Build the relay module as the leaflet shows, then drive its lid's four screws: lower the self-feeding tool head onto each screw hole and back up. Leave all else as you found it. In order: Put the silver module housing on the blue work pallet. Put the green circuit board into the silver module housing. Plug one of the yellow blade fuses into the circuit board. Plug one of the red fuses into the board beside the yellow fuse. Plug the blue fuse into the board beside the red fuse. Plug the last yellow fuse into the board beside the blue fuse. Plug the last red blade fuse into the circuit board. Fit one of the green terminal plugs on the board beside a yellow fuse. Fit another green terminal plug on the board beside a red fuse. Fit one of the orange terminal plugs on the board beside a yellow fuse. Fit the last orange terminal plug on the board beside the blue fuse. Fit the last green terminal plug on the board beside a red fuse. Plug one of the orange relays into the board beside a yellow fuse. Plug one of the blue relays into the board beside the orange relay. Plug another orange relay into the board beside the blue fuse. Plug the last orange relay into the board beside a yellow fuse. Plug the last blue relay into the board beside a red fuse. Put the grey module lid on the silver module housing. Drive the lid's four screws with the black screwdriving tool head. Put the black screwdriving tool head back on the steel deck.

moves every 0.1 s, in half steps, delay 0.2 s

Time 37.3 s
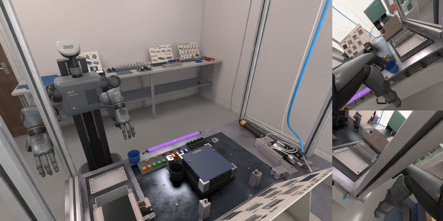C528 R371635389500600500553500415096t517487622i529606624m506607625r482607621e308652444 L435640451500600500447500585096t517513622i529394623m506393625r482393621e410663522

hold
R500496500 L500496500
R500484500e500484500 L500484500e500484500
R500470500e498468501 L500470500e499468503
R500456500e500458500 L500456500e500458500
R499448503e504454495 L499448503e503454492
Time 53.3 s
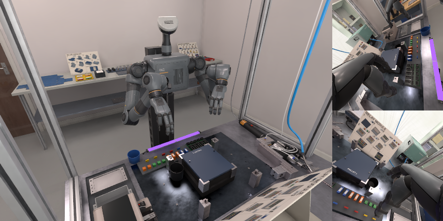C528 R495610420500600500538500408096t517488622i529605624m506607625r487540571e441631476 L564612463500600499538501593055t517489624i527418625m506417625r484416621e585632539

R487508496 L507504496496498502500
R469520489 L516510492492494502500
R450536481500498500500 L525516487489490501500
R430548474 L534522482486488503500
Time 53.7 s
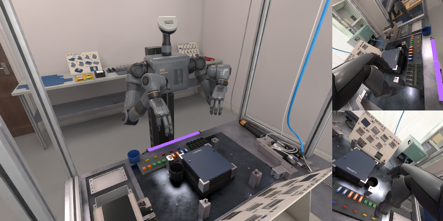C528 R494611419500600500539500408096t517487622i529606623m506607625r487540567e441631477 L566613462499600497537503593055t517489624i527418625m506417625r484416621e585633540

R419554470500498500500 L537526481482488505500
R416556469500496500500 L542528480480486506500
R416558469 L543528480479484504500
R415558468498498501500 L543530480479484504500
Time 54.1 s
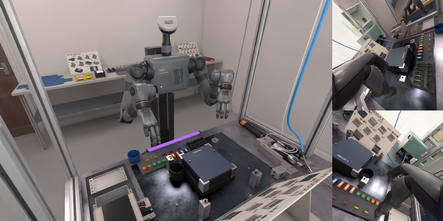C528 R478622413500600500540500409096t517487622i529606623m506607625r487541567e431634487 L573617457497599486528514595055t517489624i527418625m506417625r484416621e583635548

R414558466498498501500 L541530479479484504500
R415558468500498500500 L541528479479484504500
R414560469500498500500 L541530479482486505500
R416558469498498501500 L539530480482486505500
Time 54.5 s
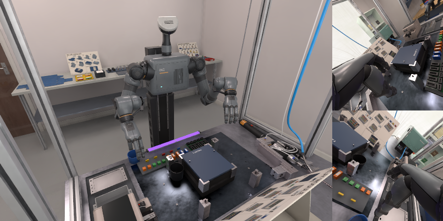C528 R459635406500600500543500409096t517487622i529606623m506607625r487541567e424635497 L582624452496595470516530594055t517489624i527418625m506417625r484416621e577638557

R416556469498496501500 L538526482481486503500
R416558469 L535524484483486502500
R422554471500498500500 L525518487488490502500
R427548473 L516512492492494502500
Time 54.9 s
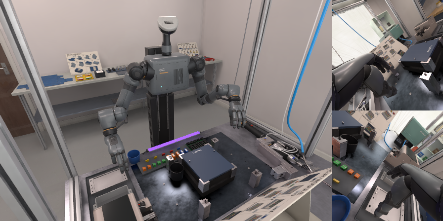C528 R440648399500600500545500411096t517487622i529606623m506607625r487541567e418633501 L591630447497590457505543590055t517489624i527418625m506417625r484416621e571640562

R443538478498498501500
R460526485 L503502501
R478512493 L501500502
R495504498
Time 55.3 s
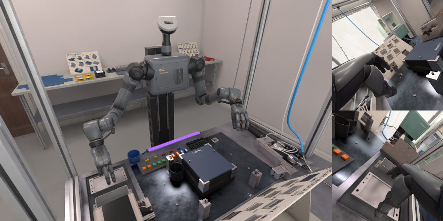C528 R426658394500600500547500411096t517487622i529606623m506607625r487541567e415631500 L594632446498588453501547588055t517489624i527418625m506417625r484416621e569640563

hold
hold
hold
hold
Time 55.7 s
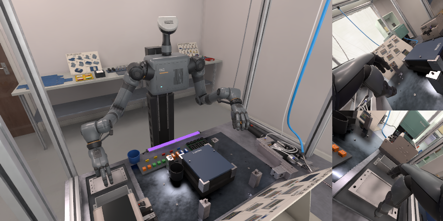C528 R424659393500600500546500411096t517487622i529606623m506607625r487541567e414631499 L594632446498588453501547588055t517489624i527418625m506417625r484416621e569640563

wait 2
R502512499
R502526499
R502536499
R500538500e513508504
